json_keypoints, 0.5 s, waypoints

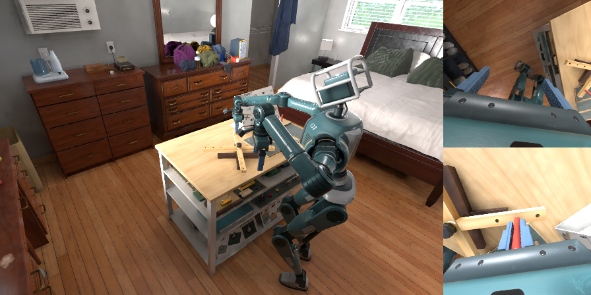R 606 -276 121, 0 0 -100, 50 -87 0, 13. L 309 382 387, 0 0 -100, 39 -92 0, 110. Base. Camera 163 1202 978, 29 -78 -55, -93 -36 3
{"right": {"points": [605.7, -276.1, 241.4, 597.5, -261.1, 121.4, 614.2, -290.0, 121.3]}, "left": {"points": [309.4, 381.9, 507.0, 334.6, 321.8, 387.1, 284.0, 441.5, 386.9]}, "base": [0.0, 0.0, 0.000]}

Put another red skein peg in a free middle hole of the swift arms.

{"right": {"points": [605.7, -276.1, 236.2, 600.6, -266.8, 116.2, 611.1, -284.3, 116.2]}, "base": [0.2, 0.1, 0.000]}
